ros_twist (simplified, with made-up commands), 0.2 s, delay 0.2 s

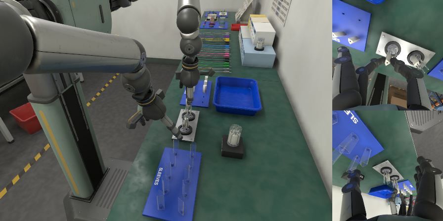R 398 -133 104, 17 33 -93, -89 46 0, 126, tips 0 -75 145, 23 74 147, 0 74 147, -23 74 147. L 460 65 99, -2 9 -100, 27 -96 -10, 8, tips 0 14 144, 23 -91 138, 0 -11 146, -23 -90 138. Base. Camera 560 -671 568, -21 79 -58, 97 24 -3

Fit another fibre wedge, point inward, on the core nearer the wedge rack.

right_twist: {linear: {x: 0.000, y: 0.000, z: 0.000}, angular: {x: 0.00, y: 0.00, z: 0.00}}
right_gripper: {position: 0.126}
right_thumb: {thumb_x: 0.000, thumb_y: 0.000, thumb_z: 0.000}
right_index: {index_x: 0.000, index_y: 0.000, index_z: 0.000}
right_middle: {middle_x: 0.000, middle_y: 0.000, middle_z: 0.000}
right_ring: {ring_x: 0.000, ring_y: 0.000, ring_z: 0.000}
left_twist: {linear: {x: 0.000, y: 0.000, z: 0.000}, angular: {x: 0.00, y: 0.00, z: 0.00}}
left_gripper: {position: 0.011}
left_thumb: {thumb_x: 0.000, thumb_y: 0.000, thumb_z: 0.000}
left_index: {index_x: 0.000, index_y: 0.000, index_z: 0.000}
left_middle: {middle_x: 0.000, middle_y: 0.000, middle_z: 0.000}
left_ring: {ring_x: 0.000, ring_y: 0.000, ring_z: 0.000}
cmd_vel: {linear: {x: 0.000, y: 0.000}, angular: {z: 0.00}}
